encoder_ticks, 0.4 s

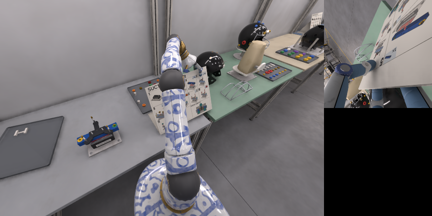R joints 20 47 -24 46 -26 90 -46, 476 -426 246, -40 -55 -73, 87 1 -49, 0, tips 0 -12 145, 4 1 146, -5 1 146. Torso joints 513. Base. Head -30 47. Camera 9 111 657, 59 -34 -73, -50 -87 0
2272,2585,1777,2567,1757,3066,1528,0,0,-12,145,4,1,146,-5,1,146,513,0,0,2048,1706,2582

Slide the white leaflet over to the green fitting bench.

2281,2587,1777,2562,1757,3064,1521,27,0,8,132,-25,-14,120,24,-14,120,513,0,0,2048,1706,2582
